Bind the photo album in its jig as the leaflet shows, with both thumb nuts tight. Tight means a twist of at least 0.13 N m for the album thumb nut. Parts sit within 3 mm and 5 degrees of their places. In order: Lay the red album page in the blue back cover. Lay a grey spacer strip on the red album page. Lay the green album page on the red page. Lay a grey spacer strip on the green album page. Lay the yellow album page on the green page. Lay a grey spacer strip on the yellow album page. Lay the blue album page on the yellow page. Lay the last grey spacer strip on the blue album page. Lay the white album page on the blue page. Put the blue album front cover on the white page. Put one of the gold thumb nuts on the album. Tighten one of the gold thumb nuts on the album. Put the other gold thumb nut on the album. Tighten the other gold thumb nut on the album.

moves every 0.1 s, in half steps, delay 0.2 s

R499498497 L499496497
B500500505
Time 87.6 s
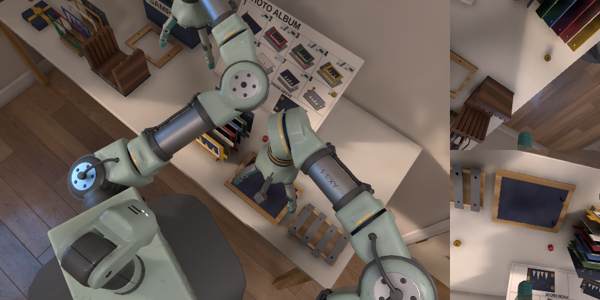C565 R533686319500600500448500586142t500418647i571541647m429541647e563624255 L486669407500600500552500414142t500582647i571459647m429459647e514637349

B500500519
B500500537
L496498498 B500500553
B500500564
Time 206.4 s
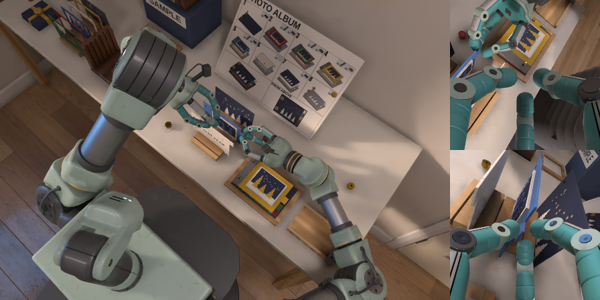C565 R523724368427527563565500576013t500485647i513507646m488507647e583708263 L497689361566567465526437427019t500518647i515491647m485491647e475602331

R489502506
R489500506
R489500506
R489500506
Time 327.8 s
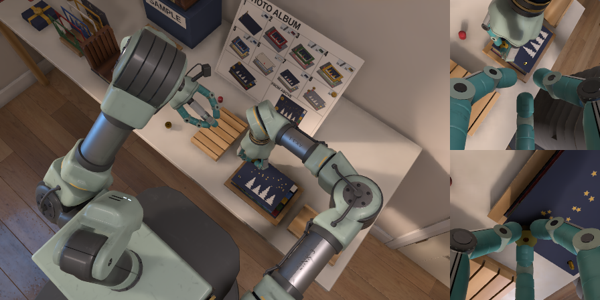C565 R530734353500600500438500422011t500488645i513507646m488507645e569662297 L497689361566567465526437427019t500518647i515491647m485491647e475602332

R500498500500596500500i491494495
R500498500502594501500i491495495
R501500498502596501500i489497495m508494495
R501500498500596500500m507493496
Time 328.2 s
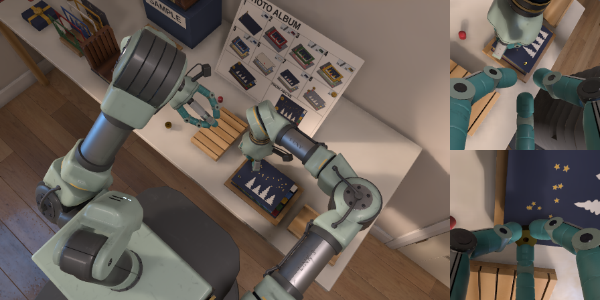C565 R530734353500600500406500465010t500488645i513505645m490508645e570665297 L497689361566567465526437427019t500518647i515491647m485491647e475602332

R499500497500596500500
R499500497500596500500i489499495m506492495
R499500497500596500500
R499500497500596500500
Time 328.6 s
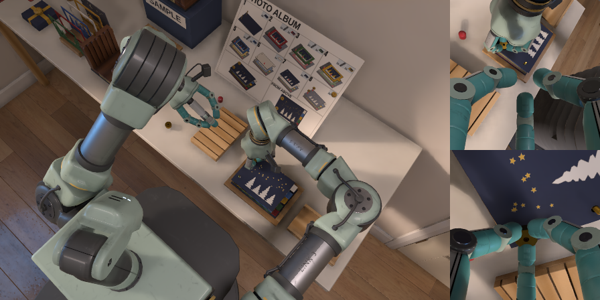C565 R530734353500600500402500518009t500488645i513504645m490508645e570668296 L497689361566567465526437427019t500518647i515491647m485491647e475602332

R499498497500580500500t500506497i489500496m507491496
R499498497500550500500
R501498498500524500500
hold
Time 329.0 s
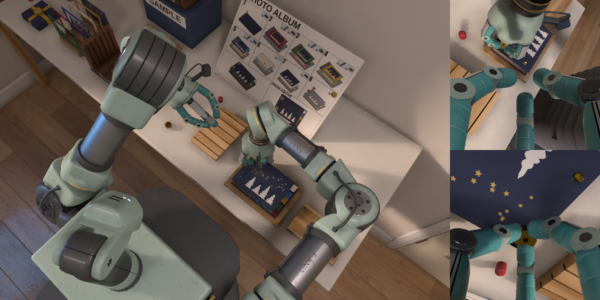C565 R530734353500600500422500563009t500488645i512505645m488507645e571671296 L497689361566567465526437427019t500518647i515491647m485491647e475602332

hold
hold
R499498497t500505498i493500497m506493496
Rt500502499i498500499m502498499
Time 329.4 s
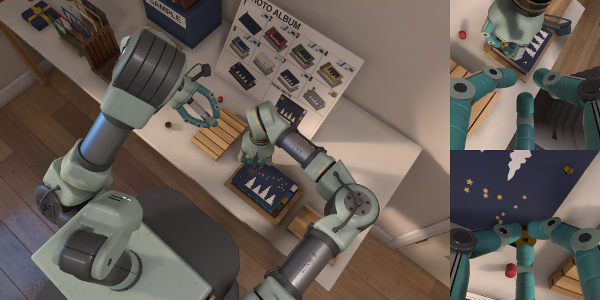C565 R530734353500600500426500567009t500488645i512505645m488507645e571671296 L497689361566567465526437427019t500518647i515491647m485491647e475602332

Rt500499500i501500500m500501500
R499496497500498500500t500498500i502501500m498501500
R499496497500488500500t500496500i503501500m497502500
R499496497500472500500t500496500i504502500m496502500
R500498500500436500500t500491501i507505501m492504501
R500498500500402500500t500491501i507506501m493504501
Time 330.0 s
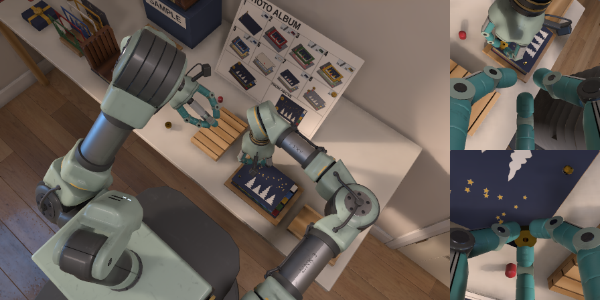C565 R530734353500600500424500565015t500485645i514506645m486508646e571671296 L497689361566567465526437427019t500518647i515491647m485491647e475602332

R497498501500376500500t500493501m494503501
R497498501501366498500t500496501m495503501
R497498501501362498500i502502501m496503501
R498498499500360500500m498501500
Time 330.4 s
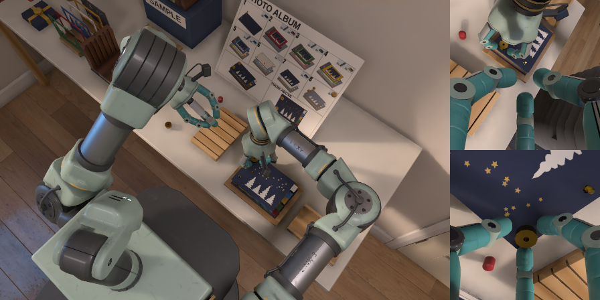C565 R530734353500600500402500518031t500476646i521512646m479511646e570667296 L497689361566567465526437427019t500518647i515491647m485491647e475602332

R498498499500360500500m501500500
R498498499500360500500m501500500
R498498499500360500500i502500501
R499498497500360500500
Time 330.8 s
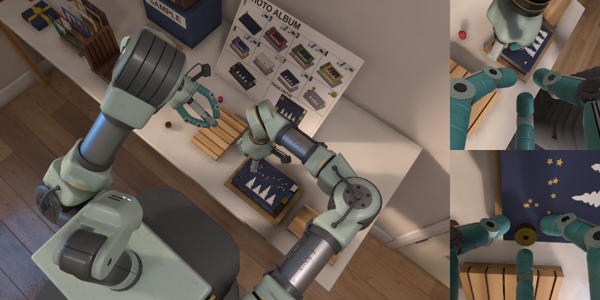C565 R529734353500600500417500444035t500475647i521513646m477513647e569662297 L497689361566567465526437427019t500518647i515491647m485491647e475602332

R497498497500360500500i503499501
R499498497500360500500
R497500497500360500500
R500500496500360500500i501500500
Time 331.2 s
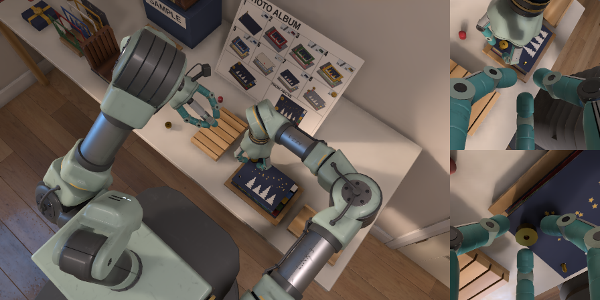C565 R529734354500600500481500402036t500475647i522513647m476512647e568658297 L497689361566567465526437427019t500518647i515491647m485491647e475602332

R500498496500358500500
R500498496500360500500
R500498494500360500500m502503500
R500498496500360500500m501502500
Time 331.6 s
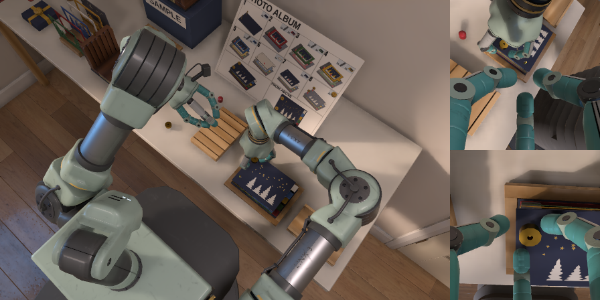C565 R529734353500600500556500417035t500475647i523513647m476511647e567655298 L497689361566567465526437427019t500518647i515491647m485491647e475602332

R500498496500358500500
R500498496500358500500m500501500
R500498496500360500500
R499498497500360500500m500499500
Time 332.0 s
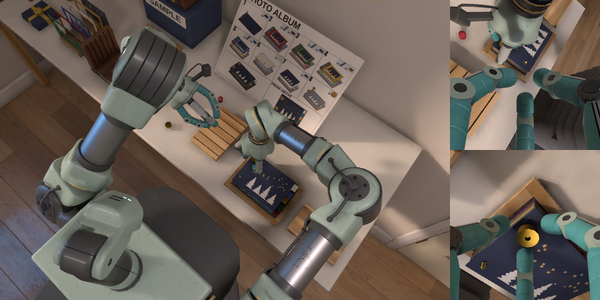C565 R529734353500600500598500481035t500475647i523513647m478514647e566652298 L497689361566567465526437427019t500518647i515491647m485491647e475602332

R499500497500360500500
R502500496500360500500i500499500
R502500496500360500500
R502500496500368500500
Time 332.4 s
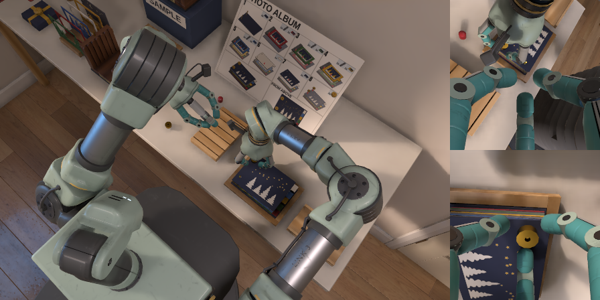C565 R529734353501600500583499556035t500475647i523513647m478513647e566650298 L497689361566567465526437427019t500518647i515491647m485491647e475602332

R501498498500404500500t500499500i499500500
R501498498500446500500m500501500
hold
hold
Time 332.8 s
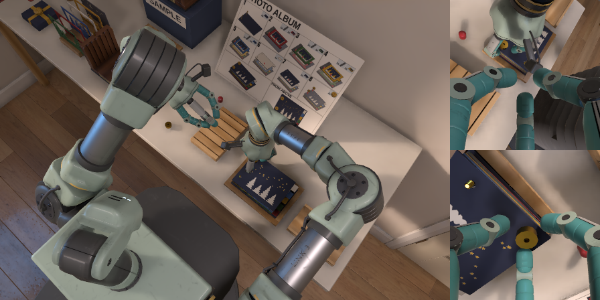C565 R529734352500600500529500596035t500475646i523512647m478512646e565649297 L497689361566567465526437427019t500518647i515491647m485491647e475602332

hold
hold
Rt500504500i495498500m504498500
R501496498
Rt500504500i495498500
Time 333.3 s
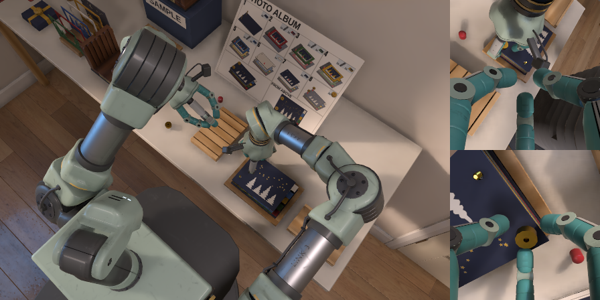C565 R529734352500600500525500597034t500475646i522512647m478513646e565649297 L497689361566567465526437427019t500518647i515491647m485491647e475602332

R501496498t500504500i495497500m504498500
Rt500504500i496497500m504498500
Rt500504500i495497500m504498500
Rt500504500i499499499m504497500
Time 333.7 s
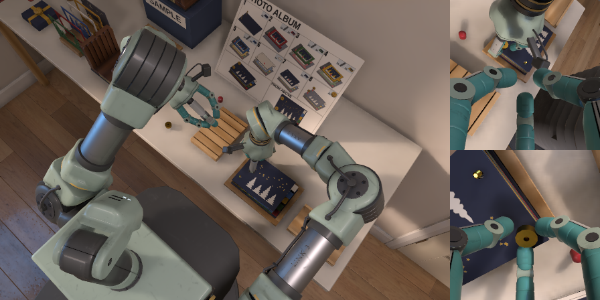C565 R530733352500600500525500597022t500480646i516509647m483510646e565649297 L497689361566567465526437427019t500518647i515491647m485491647e475602332

Rt500504500i500500499m500499500
Rt500504500i500500499m500500499
Rt500501500i497498499m503498499
Rt500504498i491495497m509495497
Rt500507496i487493494m513493494
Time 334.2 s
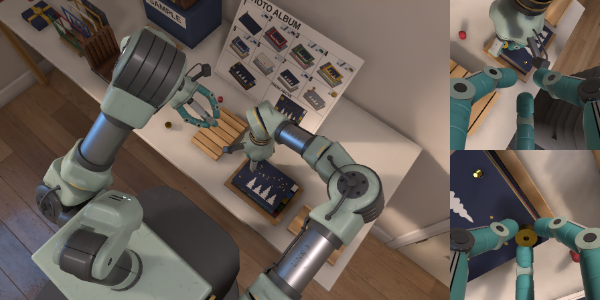C565 R530733352500600500525500597018t500484647i515509647m484509647e565649297 L497689361566567465526437427019t500518647i515491647m485491647e475602332

R499498497500506500500t500506497i490494495m510495495
R499498497500520500500
R499498497500538500500
R497500497500560500500i490495495
R496500498500576500500
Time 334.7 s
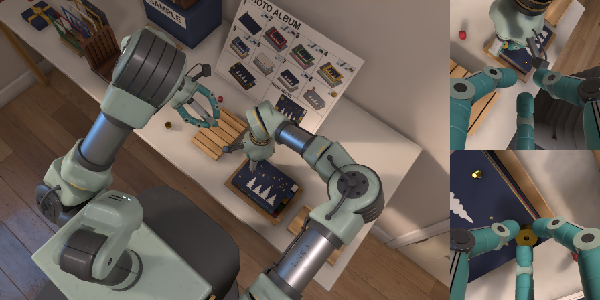C565 R530733352500600500530500595016t500485646i515508647m486508646e565649297 L497689361566567465526437427019t500518647i515491647m485491647e475602332

R496500498500586500500
R498500499500592500500i488498495m508492495
R498500499500594500500
R499500497500596500500t500505497i489500495m507491495
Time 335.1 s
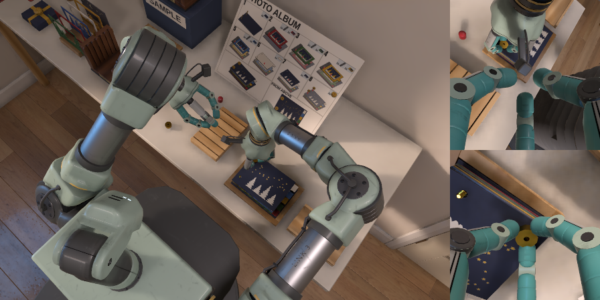C565 R529734352500600500566500575016t500485646i515505646m487511646e566650297 L497689361566567465526437427019t500518647i515491647m485491647e475602332

R499498497500596500500t500503499i493498497m506495497
R499498497500596500500t500503499m507495497
R499498497500596500500i493498497m508495496
R498500499501596498500m506494497
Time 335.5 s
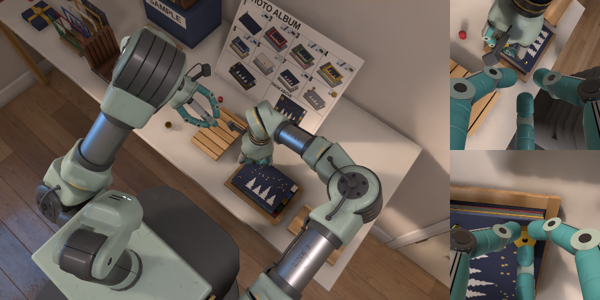C565 R529734353500600500595500531010t500488645i512505645m488508645e566651298 L497689361566567465526437427019t500518647i515491647m485491647e475602332

R498500499501596498500i492499497m506493496
R498500499500596500500
R498500499502596501500t500504498m507494496
R498498499502596501500t500505498i491498496m509493496
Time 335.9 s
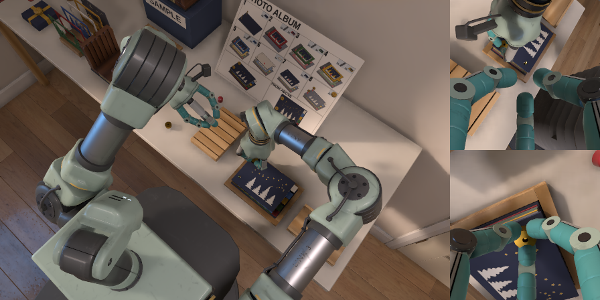C565 R529734353501600500597499478010t500488645i512504645m489509645e566653298 L497689361566567465526437427019t500518647i515491647m485491647e475602332

R498498499502596501500t500505497i490497495m510493494
R498500499500596500500t500504498i491498496m509493495
R498500499500596500500i492499497m507493496
R498498499500596500500t500503499i492500498m506493497
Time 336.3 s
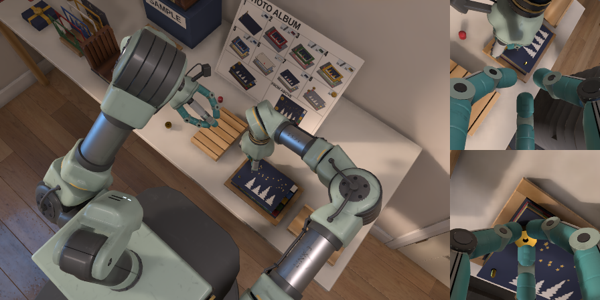C565 R529734353500600500572500431009t500488645i512503645m489509645e567654297 L497689361566567465526437427019t500518647i515491647m485491647e475602332

R501498498500596500500i492500497m507493496
R501498498500596500500t500504498i490499496m509492495
R500498500500596500500t500506497i489498494m510492494
R500500500500596500500i489497494
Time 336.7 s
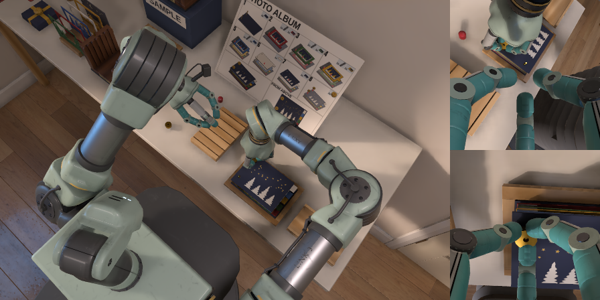C565 R529734353500600500527500404010t500488645i512503645m489509646e568656297 L497689361566567465526437427019t500518647i515491647m485491647e475602332

R500498500500596500500t500503499i492500497m506493496
R501498498500596500500t500503499i491500497m507491496
R501498498501596498500t500505498i490501496m507489495
R501498498503596499500t500507497i489502496m507487495
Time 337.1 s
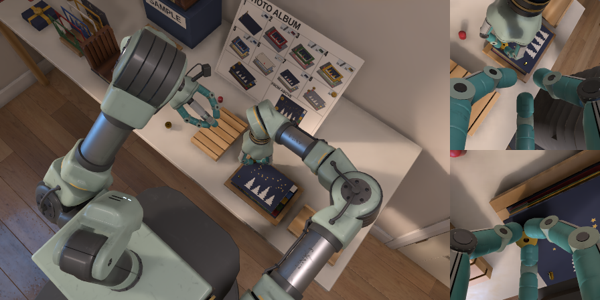C565 R529734353500600500474500404009t500488645i512500644m491512645e568658297 L497689361566567465526437427019t500518647i515491647m485491647e475602332

R498498499503596499500i490504497m506485494
R498498499500586500500i490506498m504483495
R498498499500566500500i491508498m502481495
R498498499500474500500i490503497m506486495
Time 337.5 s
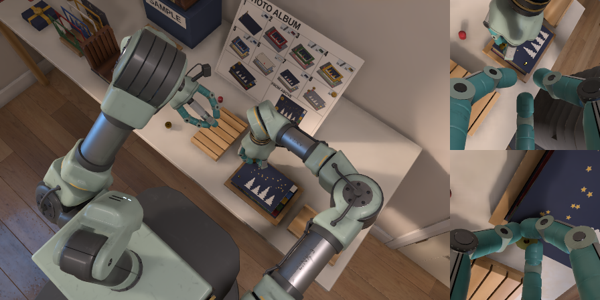C565 R530734353500600500428500431008t500489645i510497643m495515645e569660297 L497689361566567465526437427019t500518647i515491647m485491647e475602332

hold
hold
Ri492497496m507489495
Ri491498496m507488495
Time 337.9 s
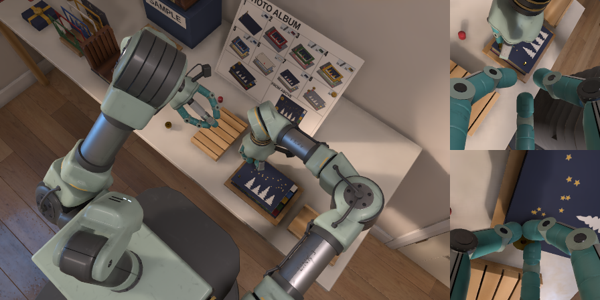C565 R530734352500600500429500430006t500488645i508502644m494512645e569660296 L497689360566567465526437427019t500518647i515491647m485491647e475602332

R496498505t500504499i496499498m504494498
R496496505t500499500i499500500m501500500
R495494507t500498500i501501500m499501500
R493492506t500497500i502501500m497501500
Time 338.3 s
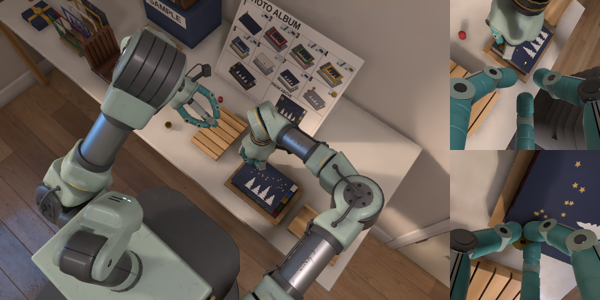C565 R530734353500600500431500428008t500488646i509503645m494513645e569660297 L497689361566567465526437427019t500518647i515491647m485491647e475602332

R493492506t500496500i502501499m496501500
R493492506t500492500i507505500m490502500
R495492502502492501500t500489500i510509500m487503500
R496494500502482501500t500492501i510510501m487499501
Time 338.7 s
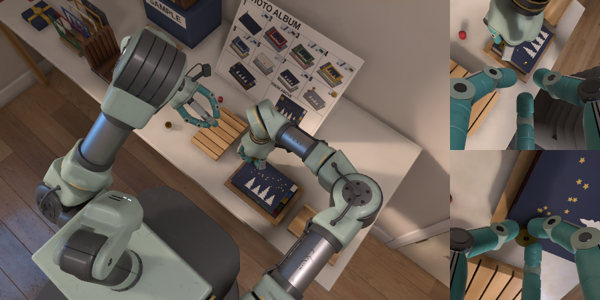C565 R530733354500600500431500427018t500483646i515505645m490515645e568659297 L497689361566567465526437427019t500518647i515491647m485491647e475602332

R499496497500456500500i507507501m492498501
R499498497501418498500i502502501
R499498497501386498500
R499498497501368498500i498499500m500499500
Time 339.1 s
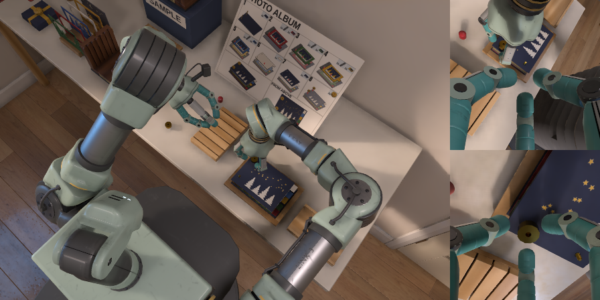C565 R529733354500600500448500415036t500475647i524514646m478514646e568658297 L497689361566567465526437427019t500518647i515491647m485491647e475602332

R499496497498360499500
R499496497498358499500
R497498497498358499500
R497498497500360500500
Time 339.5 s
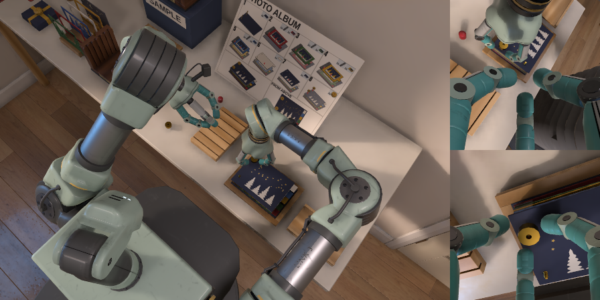C565 R529733354501600500520500402035t500475647i522513646m478513646e567655298 L497689361566567465526437427019t500518647i515491647m485491647e475602332

R497498497500360500500
R499498497500360500500
R499496497500358500500
R500498496500358500500
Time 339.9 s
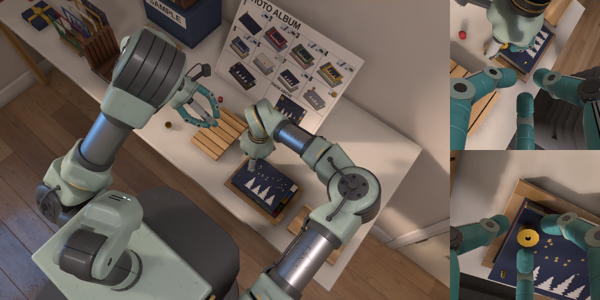C565 R529733354501600500584500445035t500475647i522513646m478513646e566652298 L497689361566567465526437427019t500518647i515491647m485491647e475602332

R500496496500358500500
R499498497500358500500
R499498497500360500500
R499498497500360500500
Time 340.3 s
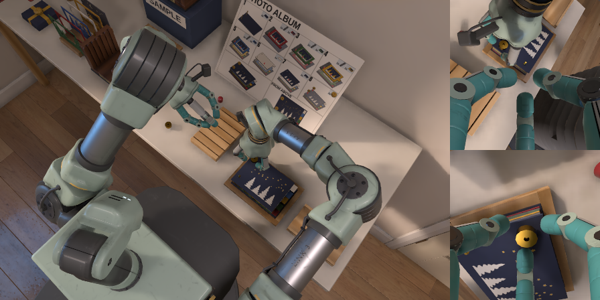C565 R529733353500600500598499522035t500475647i522513646m478513646e565650298 L497689361566567465526437427019t500518647i515491647m485491647e475602332

R501498498500360500500
R501496498499358497500
R501498498499382497500
R499498497500424500500
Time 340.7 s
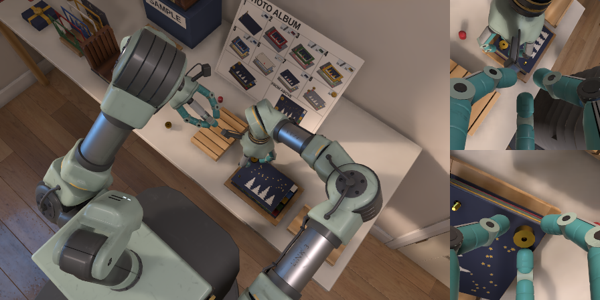C565 R529733353500600501554499584035t500475647i522513646m478513646e565649298 L497689361566567465526437427019t500518647i515491647m485491647e475602332

R499498497500464500500
hold
hold
hold
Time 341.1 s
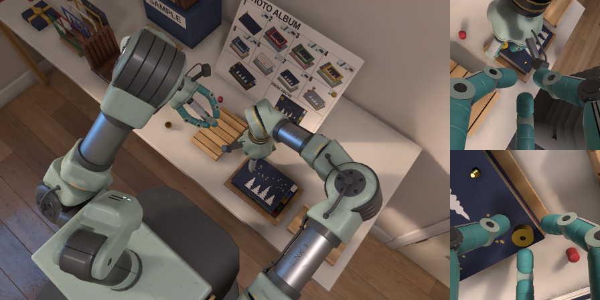C565 R529733353500600501523499597035t500475647i522513646m478513646e564648298 L497689361566567465526437427019t500518647i515491647m485491647e475602332

R500498494
R501500492t500504500i497498500m503498500
Rt500505500i496498500
R502498494t500505500m503498500
Rt500505500i496498500m504498500
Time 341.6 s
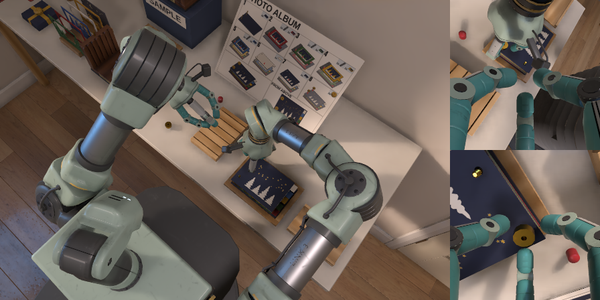C565 R529733353501600501523499597032t500476647i521512646m479512646e565648298 L497689361566567465526437427019t500518647i515491647m485491647e475602332

Rt500505500i496498500
Rt500505500i496498500m504498500
Rt500505500i496498500m504498500
Rt500505500i500499500m504498500
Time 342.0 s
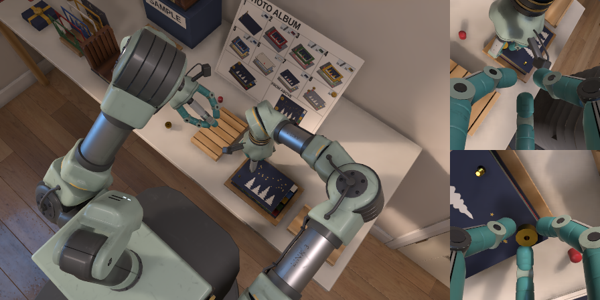C565 R529733352501600501523499597022t500483647i517510646m483510646e565648298 L497689361566567465526437427019t500518647i515491647m485491647e475602332

Rt500501499i498499499m501499499
Rt500512493i484490490m515491491
Rt500521487i472484481m526485482
Rt500522487i472484480m527484481
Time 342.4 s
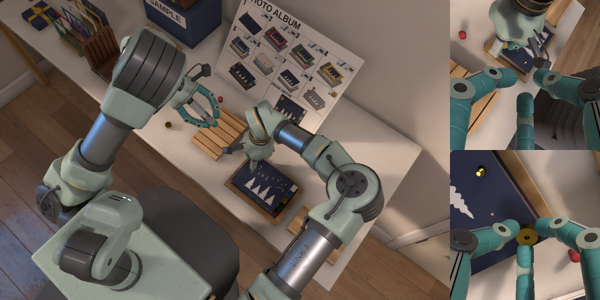C565 R529733352501600501523499597017t500486646i516509646m485509646e565648298 L497689361566567465526437427019t500518647i515491647m485491647e475602332

Ri473486482
Rm525484482
Ri473488482
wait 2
R499496497500508500500t500522486i471487480m527483479
R501496498500514500500t500525484i468485477m530481476
R501496498500518500500t500527482i465484473m533479472
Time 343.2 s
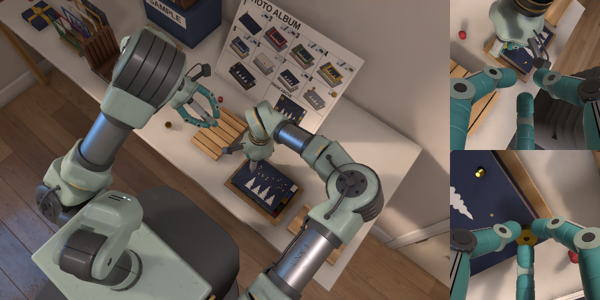C565 R529733352501600500523499597014t500487646i514507645m486509645e565648298 L497689361566567465526437427019t500518647i515491647m485491647e475602332

R500496500500520500500t500528481i464484471m534478470
R498496499500520500500
R498496499502522501500i463486471m532477470
R499496497502520501500
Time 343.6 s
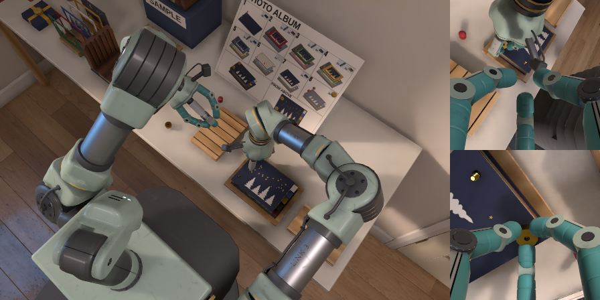C565 R529733352501600500533500594014t500487645i515505645m487510645e565648298 L497689361566567465526437427019t500518647i515491647m485491647e475602332

R499496497502520501500
R498496499500520500500i462488470m531475470
R498496499500522500500
R498496499500518500500i461490471m529473471
